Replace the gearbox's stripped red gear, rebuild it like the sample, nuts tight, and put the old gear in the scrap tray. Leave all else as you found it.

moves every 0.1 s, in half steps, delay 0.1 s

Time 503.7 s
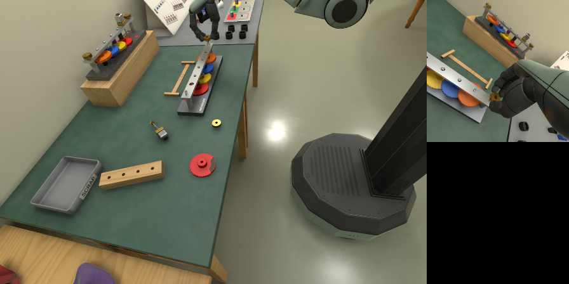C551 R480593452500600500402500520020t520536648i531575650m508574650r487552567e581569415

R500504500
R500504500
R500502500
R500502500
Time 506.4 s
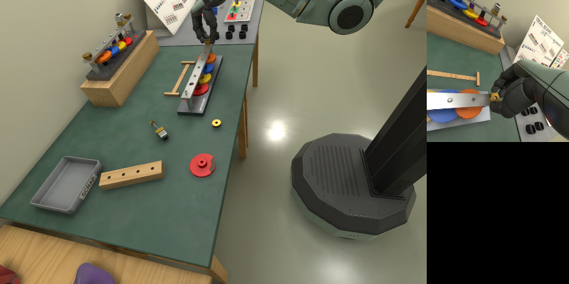C551 R480596452499600499433500575019t518536648i531574650m508574650r487552567e580570408

R499500502501574498500
R499500502501576498500
R500498500501580498500t504514497m500496499
R500500500499582497500
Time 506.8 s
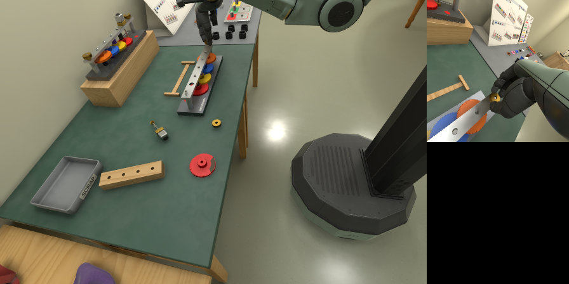C551 R480596451498600499485500599019t518535648i531574650m508574649r487552567e570565405

R499498502499564497500
R500498500501530498500
hold
hold
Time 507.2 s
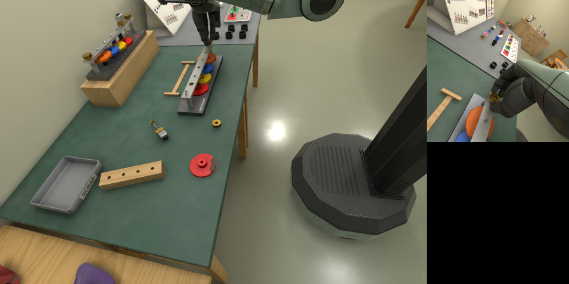C551 R480596451499600500529500596019t518536649i531574650m508574650r487552567e558557406

R501500503t503511497i499494498m500497498
Rt501504499i499498499m500499499
Rt499500500i500501500m500501500
Rt500499500
Ri500501500m500501500
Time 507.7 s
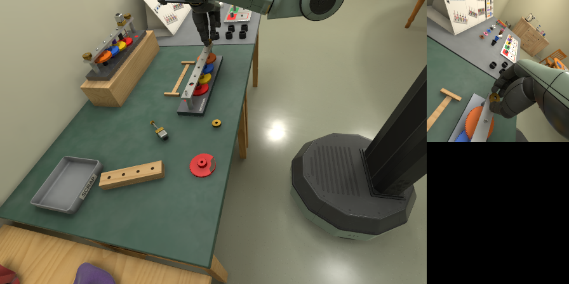C551 R480596451499600500529500596022t518534649i531575650m508574650r487552567e558556406

Ri500501500m500502500
Rt500498499i500503500m500504500
Rt501495500i500508500m500507501r500499503
Rt501493499m500507500r500499506
Rt501497500r500499507
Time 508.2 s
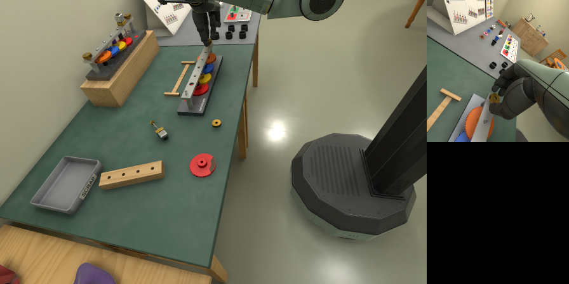C551 R480596451499600500529500596029t518531649i531579650m508579650r487551568e558556406

Rt501500500r500499507
Rr500499506
R500500500500494500500r500498505
R500500500500464500500t500501500
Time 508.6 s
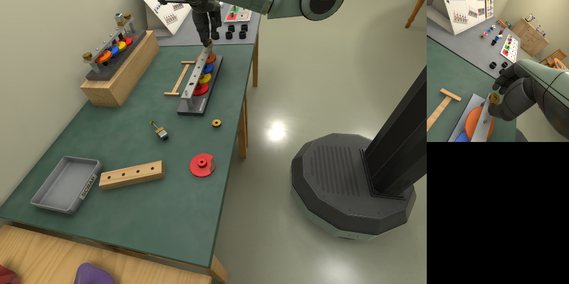C551 R480596451499600500529500596036t519528649i531583650m508583650r487550577e558556406

R501500498498434499500
R503500499500422500500
R502500501502420501500
R501500503500422500500
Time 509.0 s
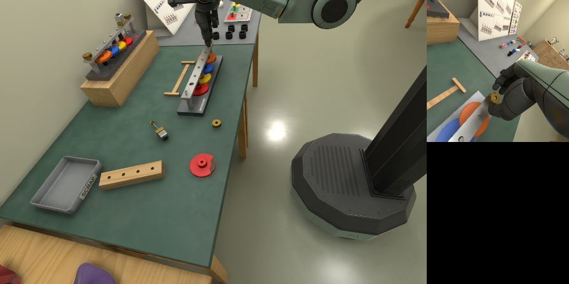C551 R480596451500600499488500599036t520529649i531584650m508583650r487548580e568564405

R499500502499426502500
R499500502499428502500
R502498501499428502500
R502498501499428502500
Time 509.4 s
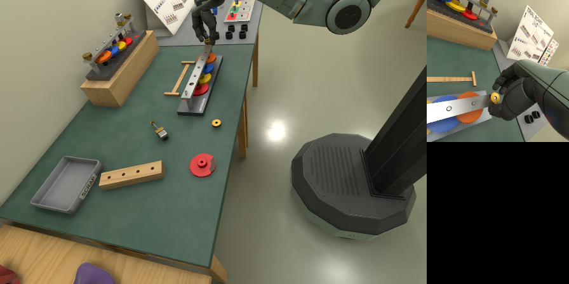C551 R480596452501600500435501576036t519529649i531584650m508583650r487548580e579569408

R500500500499430502500
R500502500499432502500
R499500502499430502500
R501500503499428502500
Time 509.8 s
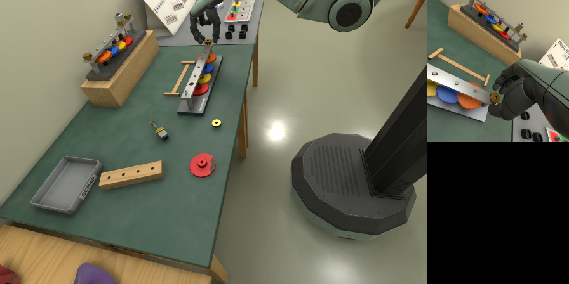C551 R480596452500600500405500532036t519529649i531584650m508583650r487548580e582570413

R502500501500428500500
R500500500498428499500
R497498501498426499500
R499498502498424499500
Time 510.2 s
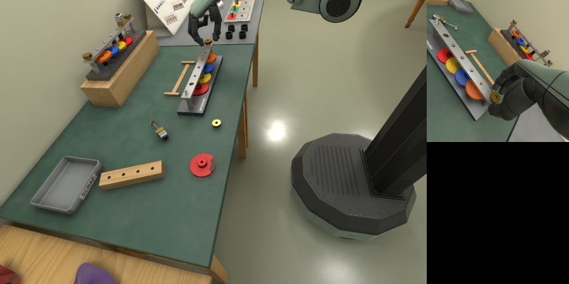C551 R480596452501600501403501477036t519529649i531584650m508583650r487548580e578566421

R500498500498422499500
R500498500498422499500
R502498501498422499500
R502498501498426499500
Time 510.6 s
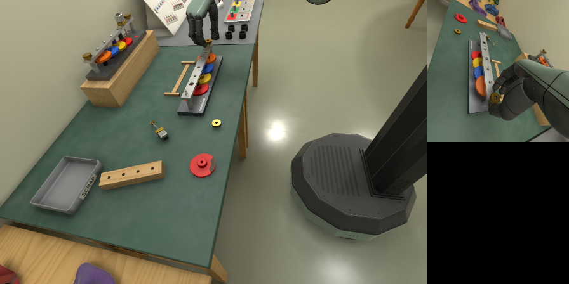C551 R479596452500600501433501426036t519529649i531584650m508583650r487548580e567555431

R500498500498432499500
R500496500498436499500
R500498500500456500500
R500502500
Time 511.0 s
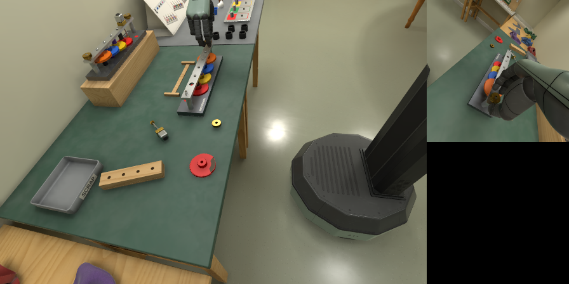C551 R479596452500600500481500402036t519529649i531584650m508583650r487548580e554540437

R501504498501498498500
R500500500
R500500500500500500500
R500500500i500498499
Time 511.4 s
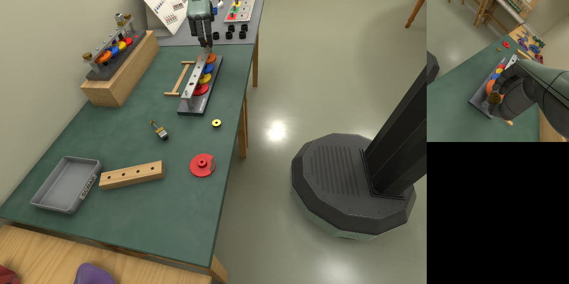C551 R479597452500600501488501401036t519529649i531584650m508583650r487548580e552537438

Rt500504500i500494499m500496500
Rt500505500i500494500m500495500
hold
Rt500504500i500496500m500495500
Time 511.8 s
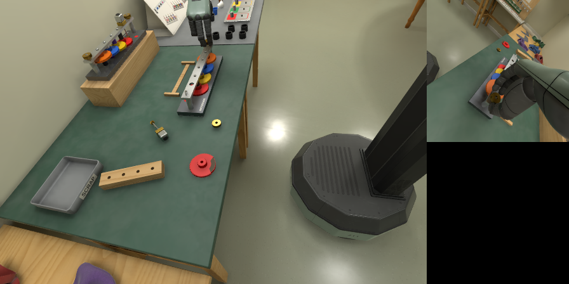C551 R479597452500600501488501401029t520532649i531579650m508580650r487548580e552537438

Rt500504500i500495500m500495500
Rt500504500i500495500m500495500
R500500500t500499500i499495500m500498500
Rt500504499i499499499m500499499
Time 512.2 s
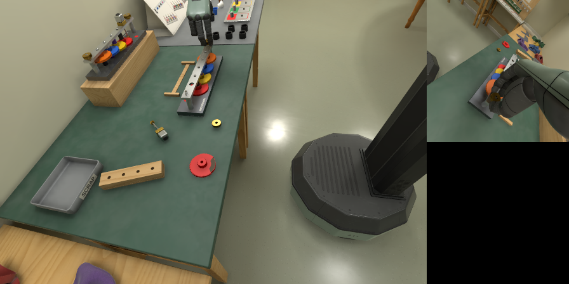C551 R479597452500600501488501401021t520535649i531574650m508576650r487548580e552537438

Rt501509497i499497498m500497498r500501497
Rt501511497m500496498r500500496
R500500500500520500500t501509498
R500498500500544500500i499496499r500500497
R501498498500558500500i499495499r500500497
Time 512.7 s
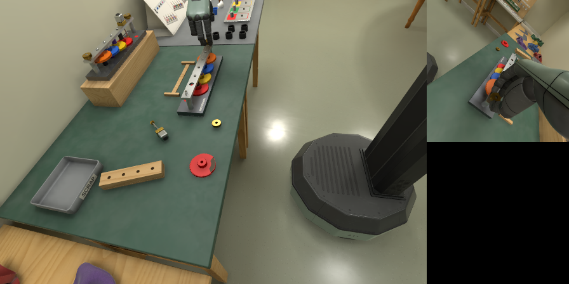C551 R479597452501600501482501402019t520536648i531574650m508575649r487548576e553540437

R500500500499564502500t501510498m500495499r500500497
R500500500499570502500t501511497i499494498m500494498r500501497
R498500499500576500500t501512497r500501497
R498500499500578500500r500501497
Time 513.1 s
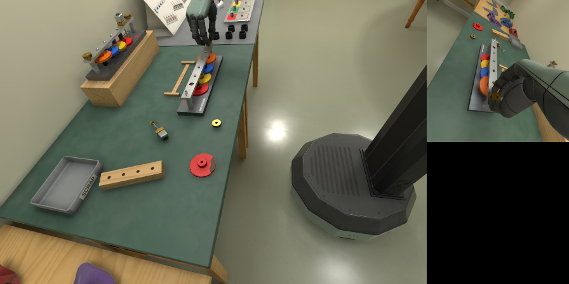C551 R479597452501600500437501422019t520537648i531574650m508575650r487549572e565554432

R500500500501576503500r500501497
R500500500501576503500
R500500500500574500500
R500500500500572500500r500502499
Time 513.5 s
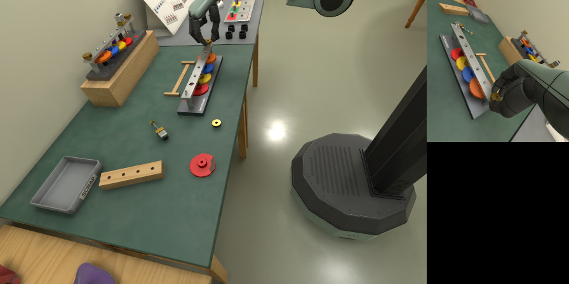C551 R480597452500600500404500471019t520537648i531574650m508575650r487550569e577565422

R500500500500572500500
R500498500500570500500
R500500500502568501500
R502500501503568499500
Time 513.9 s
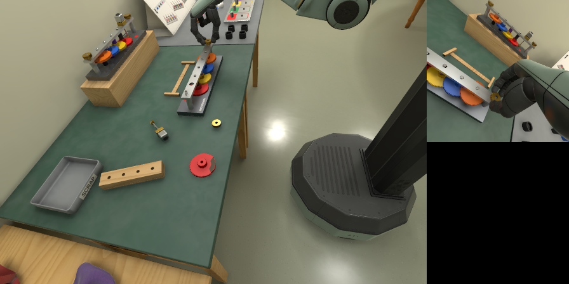C551 R480597452500600499403500526019t520537648i531574650m508575650r487552568e583570414

R502500501501570498500
R500500500500570500500
R500500500500570500500
R502500501501572498500
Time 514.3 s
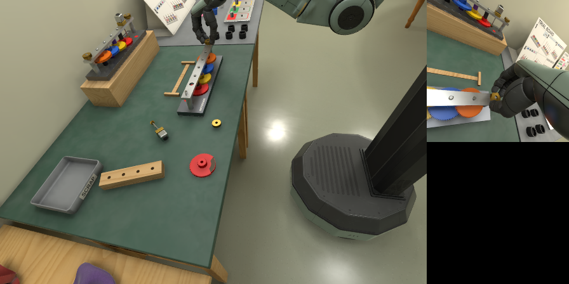C551 R480597451499600499430500572019t520537648i531574650m508575650r487552568e581570408

R499500502501574498500
R499500502500576500500
R501500503500578500500
R501500503499580497500
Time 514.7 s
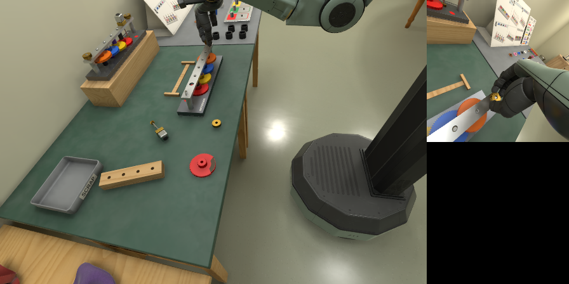C551 R480597451498600499481500598019t520536649i531574649m508574649r487552568e571565405

R499498502499572497500
R500498500501540498500
R502498501
hold
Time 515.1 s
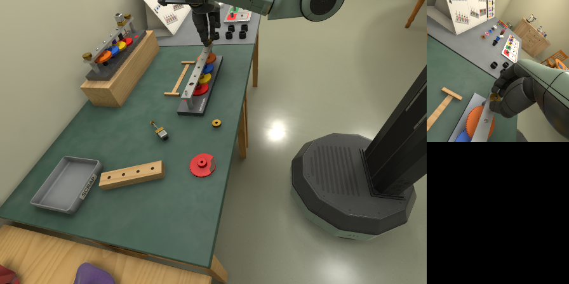C551 R480597451499600501529500596019t519536649i531573649m508574649r487552568e558557406

hold
R500500500500500500500
hold
hold
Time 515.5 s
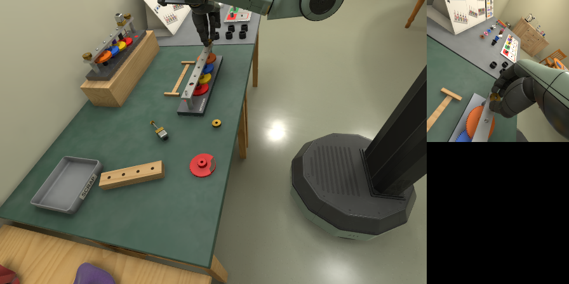C551 R480597451499600501530500596019t520536649i531574649m508574649r487552568e558556406

hold
Rt500509497i499496499m500496498
R502498501t500503500i500499500m500499500
Rt500499500i500501500m500501500
hold
Ri500501500m500501500
Rt500500499i500501500m500501500
Rt500498500i500503500m500503500
Rt500494500i500507500m500507500r500498503
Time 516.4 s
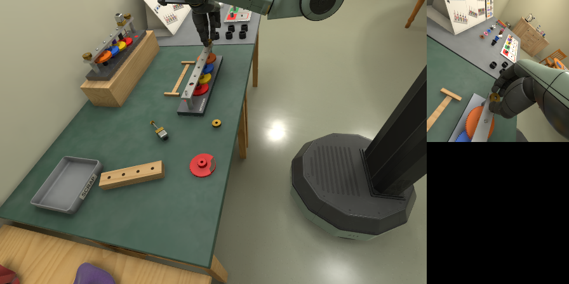C551 R480597451499600501529500596023t520534649i531575650m508576650r487552568e558556406

Rr500499506
Rt500497500i500505500r500499506
Rm500502500r500499507
Rr500498505
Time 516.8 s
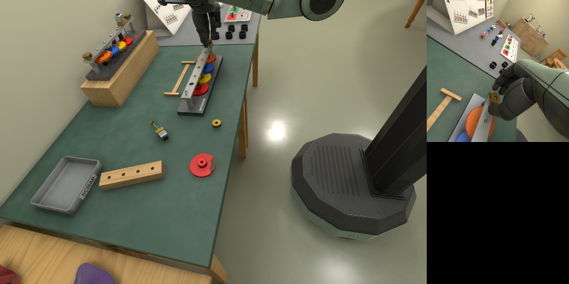C551 R480597451499600501529500596035t520528649i531582650m508582650r487551573e558556406

R500500500500494500500r500498505
R500500500498468499500
R500502500498438499500
R502500501500426500500
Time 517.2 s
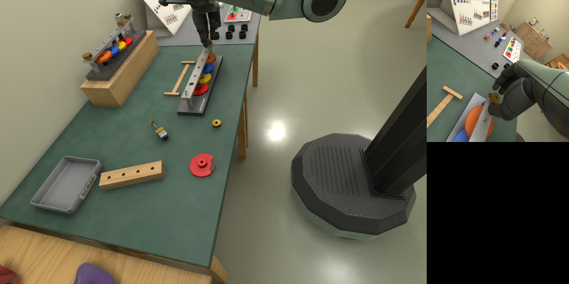C551 R480597451500600500519500598035t520529649i531583650m508583650r487548579e561558405

R502500501501424503500
R501500503501424503500
R502500501500424500500
R500500500500426500500
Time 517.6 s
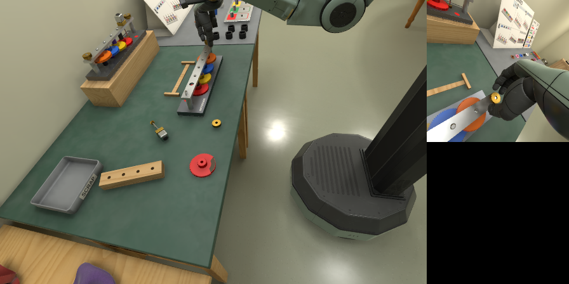C551 R480597452500600500462500592035t520529649i531583650m508583650r487548580e574567406

R500500500499428502500
R502500501499430502500
R501498503499430502500
R500500500499430502500
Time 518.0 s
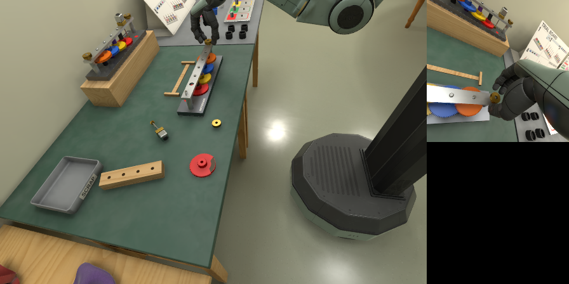C551 R480597452501600500418500558035t520529649i531583650m508583650r487548580e582570410

R500502500499430502500
R500502500500430500500
R499498502498430499500
R501498503497428501500
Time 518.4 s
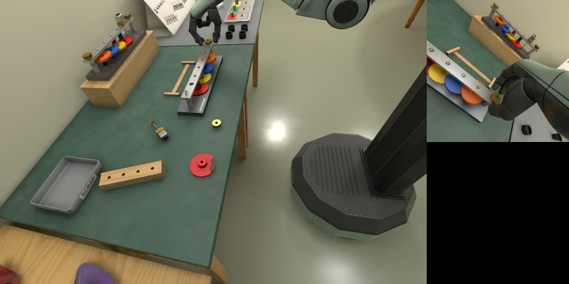C551 R480597452500600501400500507035t520529649i531583650m508583650r487548580e582569416

R501500503497426501500
R502500501498424499500
R502498501498422499500
R499498502498422499500
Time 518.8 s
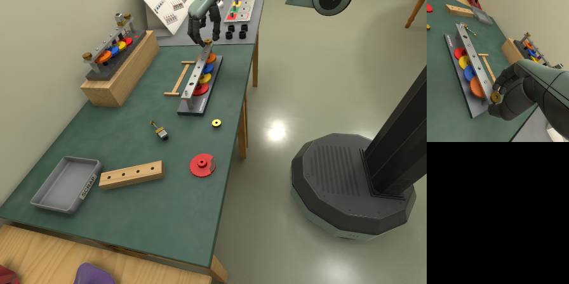C551 R480597452500600501412501452035t520529649i531583650m508583650r487548580e574562426

R499498502498422499500
R500498500498426499500
R500498500498434499500
R500498500501438498500
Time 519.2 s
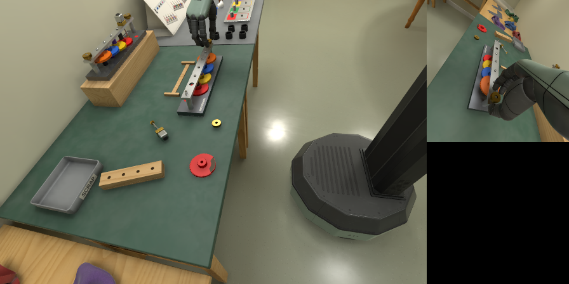C551 R479597452500600501454500411035t520529649i531583650m508583650r487548580e561549435

R501498498501450498500
R501500498500476500500
R500500500500494500500
hold
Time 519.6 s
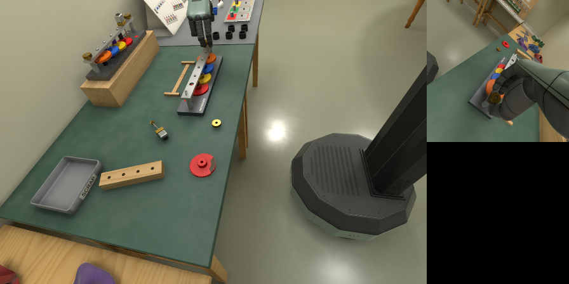C551 R479597452500600501488501401035t520529649i531583650m508583650r487548580e552538438

hold
Rt500501500m500499500
Rt500505500i500496500m500495500
hold
R500500500t500505500i500496500m500495500
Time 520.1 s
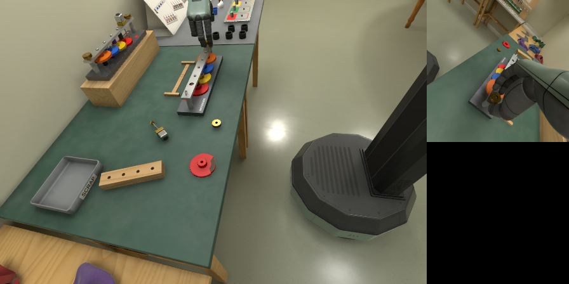C551 R479597452500600501488501401033t520530649i531582650m508582650r487548580e552537438

Rt500504500i500496500m500495500
Rt500504500i500496500m500495500
Rt500504500i500496500m499500500
Rt500499500i500496500m500501500
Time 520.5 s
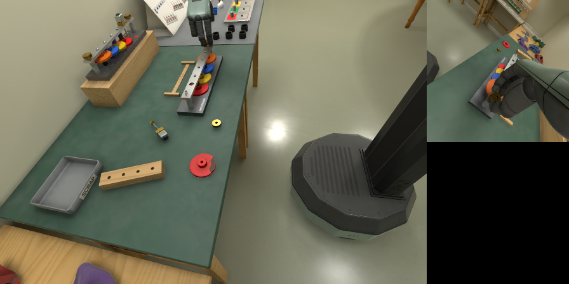C551 R479597452500600501488501401022t520535649i531577650m508577650r487548580e552537438

R500500500500504500500i500496500
R500500500500524500500t500503499i499500500m500498499
R500500500500548500500t500508498i499498499m500496498r500500498
R500500500500558500500t501513497i499496498m500494498r500500496
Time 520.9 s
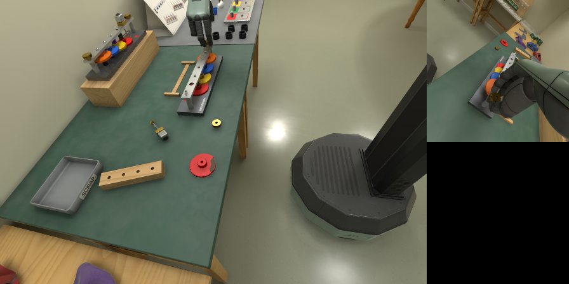C551 R479597452500600501480501402022t520535649i531574650m508577650r487548580e554540437

R500500500499564502500t501514497i499494498m500494498
R500500500499572502500r500500496
R500500500500578500500r500500497
R498500499500578500500r500500497
